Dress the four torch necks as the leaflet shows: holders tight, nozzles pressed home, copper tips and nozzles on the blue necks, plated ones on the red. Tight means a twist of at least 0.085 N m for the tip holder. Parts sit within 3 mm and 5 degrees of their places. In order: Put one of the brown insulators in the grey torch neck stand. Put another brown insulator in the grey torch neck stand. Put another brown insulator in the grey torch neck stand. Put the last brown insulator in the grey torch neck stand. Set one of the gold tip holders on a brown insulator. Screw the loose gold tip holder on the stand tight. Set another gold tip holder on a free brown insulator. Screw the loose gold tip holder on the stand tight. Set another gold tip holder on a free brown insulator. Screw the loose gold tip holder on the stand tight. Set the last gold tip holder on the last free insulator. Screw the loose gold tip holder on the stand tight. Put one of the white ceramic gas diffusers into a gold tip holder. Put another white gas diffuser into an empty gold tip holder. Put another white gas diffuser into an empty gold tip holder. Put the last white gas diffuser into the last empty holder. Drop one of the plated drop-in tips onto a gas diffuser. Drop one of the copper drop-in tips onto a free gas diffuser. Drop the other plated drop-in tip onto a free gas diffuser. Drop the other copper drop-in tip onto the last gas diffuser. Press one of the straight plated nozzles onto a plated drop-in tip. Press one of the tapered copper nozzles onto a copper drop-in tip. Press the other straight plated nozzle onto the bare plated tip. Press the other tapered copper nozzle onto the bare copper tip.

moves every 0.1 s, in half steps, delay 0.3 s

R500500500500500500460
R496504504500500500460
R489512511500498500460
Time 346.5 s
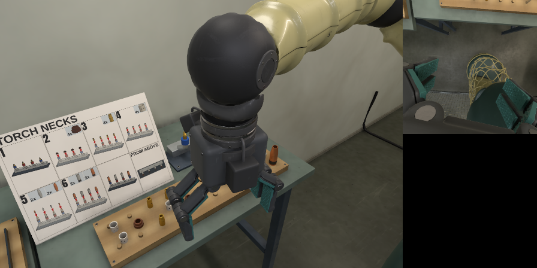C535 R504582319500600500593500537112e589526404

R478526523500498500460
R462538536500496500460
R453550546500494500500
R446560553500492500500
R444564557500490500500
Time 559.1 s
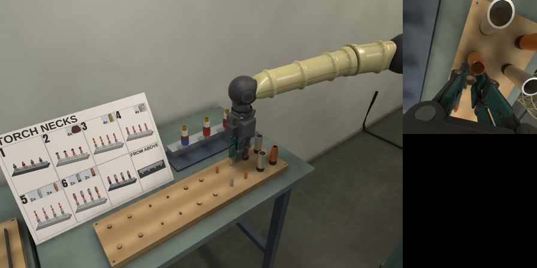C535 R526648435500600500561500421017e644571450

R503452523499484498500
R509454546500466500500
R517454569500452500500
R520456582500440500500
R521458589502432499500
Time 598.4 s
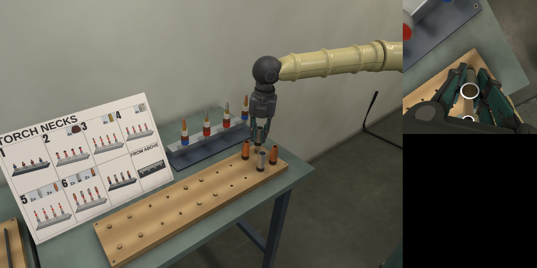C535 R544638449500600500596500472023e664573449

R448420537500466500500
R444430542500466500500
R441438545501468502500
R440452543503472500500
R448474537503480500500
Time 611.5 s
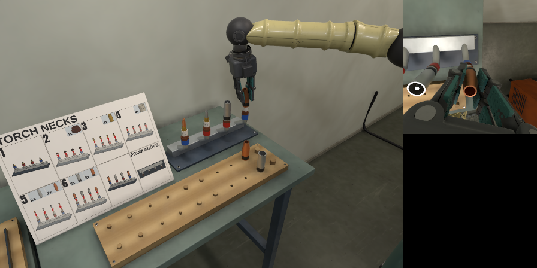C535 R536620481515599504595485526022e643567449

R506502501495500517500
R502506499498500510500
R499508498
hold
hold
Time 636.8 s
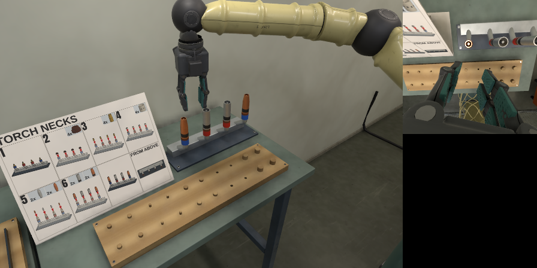C535 R490597431500600500597500526041e609554438

hold
hold
hold
hold
hold
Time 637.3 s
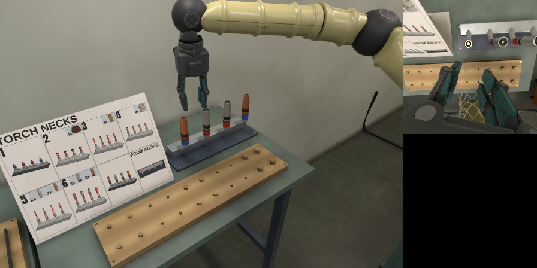C535 R490597431500600500597500526041e609554438

done
